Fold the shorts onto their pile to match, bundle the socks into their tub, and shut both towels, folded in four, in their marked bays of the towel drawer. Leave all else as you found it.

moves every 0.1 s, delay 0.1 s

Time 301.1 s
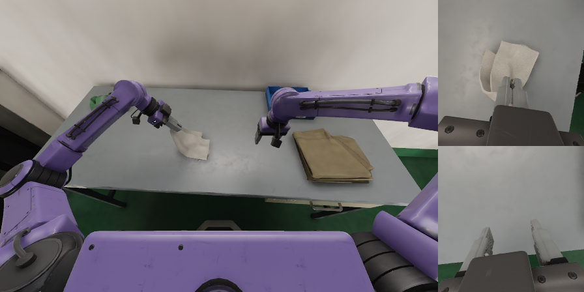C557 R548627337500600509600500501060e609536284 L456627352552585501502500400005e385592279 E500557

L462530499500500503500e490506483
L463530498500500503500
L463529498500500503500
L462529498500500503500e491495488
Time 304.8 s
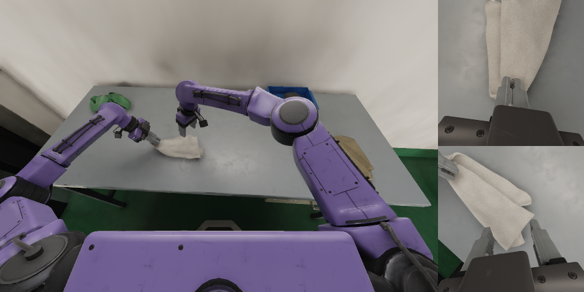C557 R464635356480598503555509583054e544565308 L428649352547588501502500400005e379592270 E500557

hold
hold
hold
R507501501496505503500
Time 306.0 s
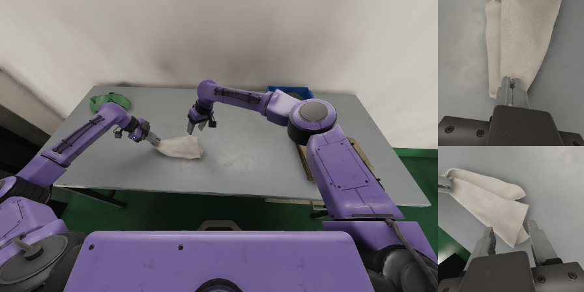C557 R473637358461592492573537557052e560570311 L428649351547588501502500400005e379592270 E500557

R508511503488517510503
R505512503488517510500
R503512504488517511495
R501513503488517511500
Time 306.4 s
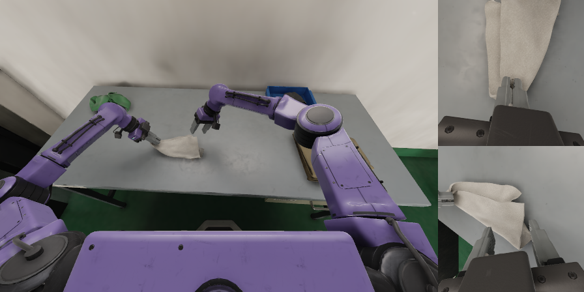C557 R475640360448585488577552536054e565574311 L428649351547588501502500400005e379592270 E500557

R500513504488517511500
R499514503491514511500
R498516503494511511500
R495519503498509510500e509525496
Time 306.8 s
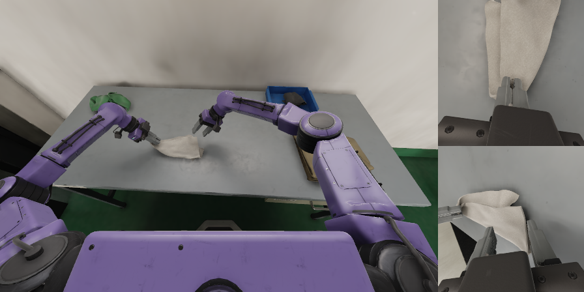C557 R475645361436576489575565515050e569580311 L428649351547588501502500400005e379592270 E500557

R494522504499509510500
R491525504499509510500
R491525504499508510500
R493518503
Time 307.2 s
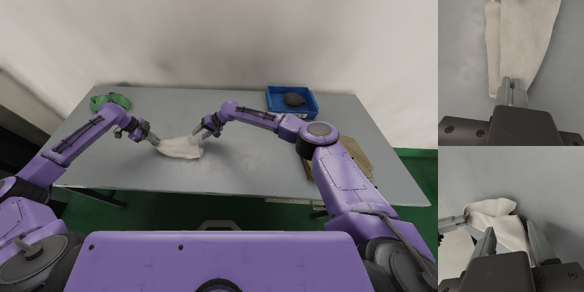C557 R472652363427568494568573506050e570589309 L428649351547588501502500400005e379592270 E500557

R496510502500503504500
hold
hold
R501500500
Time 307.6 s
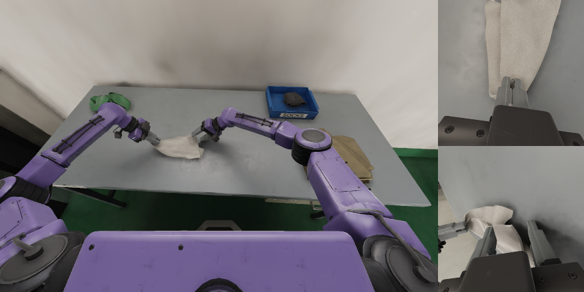C557 R471655363424564496564577504050e570592308 L428649351547588501502500400005e379592270 E500557

hold
R495499500500500500503
R486498500
R479497499500500500493
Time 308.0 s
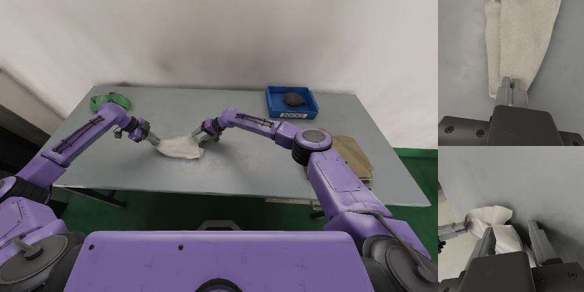C557 R470655363423564496564577504053e568592308 L428649351547588501502500400005e379592270 E500557

R477497499
R481498499500500500497
R486499499
R493500500500500500482
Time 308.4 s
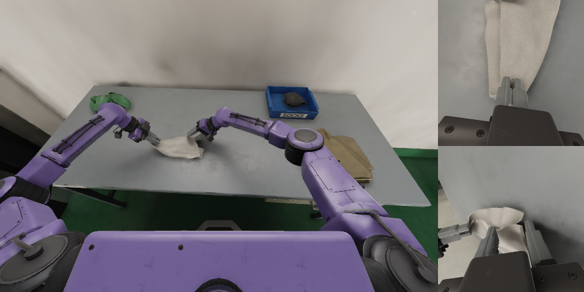C557 R464655363424564496564576504043e563592309 L428649351547588501502500400005e379592270 E500557

R497502500
R500503501500500500492
R500503500
R501502500
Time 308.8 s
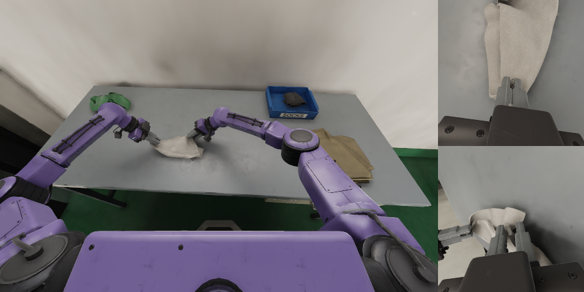C557 R462655363424564496564577504017e561593308 L428649351547588501502500400005e379592270 E500557

R501502499
R502502500501500500496
hold
R501501500
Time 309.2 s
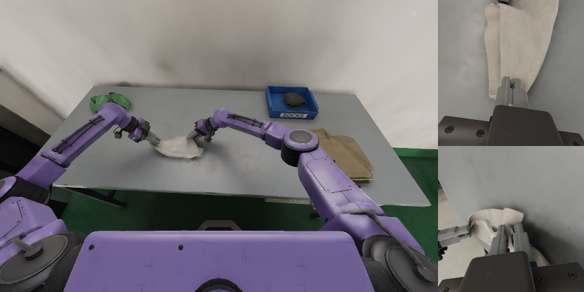C557 R463656363424564496564577504013e562593308 L428649351547588501502500400005e379592270 E500557

hold
hold
R501500500500500500497
R501500500500500500497
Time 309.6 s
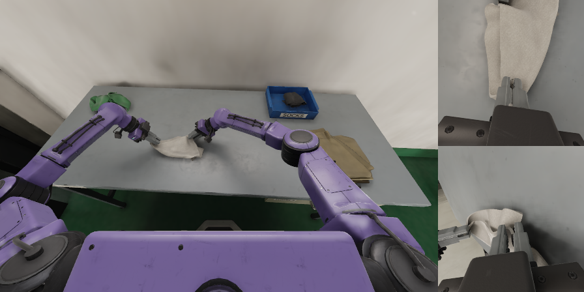C557 R463656363424564496564576504010e562593308 L428649351547588501502500400005e379592270 E500557

R501500500500500500497
hold
R500501500500500500504
hold
